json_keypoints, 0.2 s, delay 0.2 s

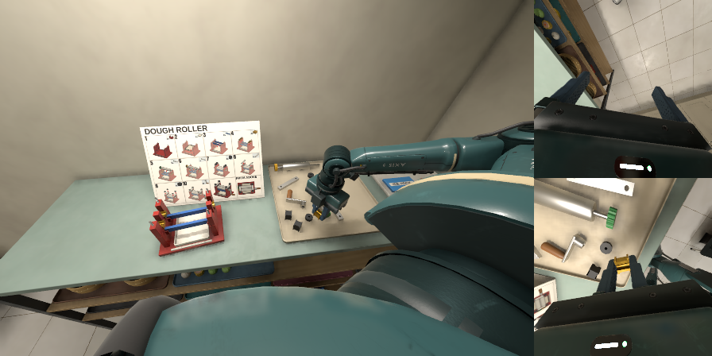R 302 -360 92, 0 0 -100, -99 -13 0, 22. L 274 419 253, 0 0 -100, -50 87 0, 110. Base. Head -31 43. Camera 100 -43 563, 62 -38 -69, -52 -86 0
{"right": {"points": [302.3, -359.3, 211.7, 323.2, -356.9, 91.7, 281.2, -362.5, 91.7]}, "left": {"points": [274.0, 419.6, 373.0, 241.9, 475.7, 252.8, 307.0, 363.2, 253.2]}, "base": [0.0, 0.0, 0.000], "head": [-0.542, 0.755]}

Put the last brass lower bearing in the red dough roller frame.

{"right": {"points": [360.5, -258.6, 246.4, 369.4, -254.2, 126.4, 352.1, -264.2, 126.4]}, "left": {"points": [274.0, 419.5, 372.9, 241.9, 475.5, 252.7, 307.0, 363.0, 253.2]}}
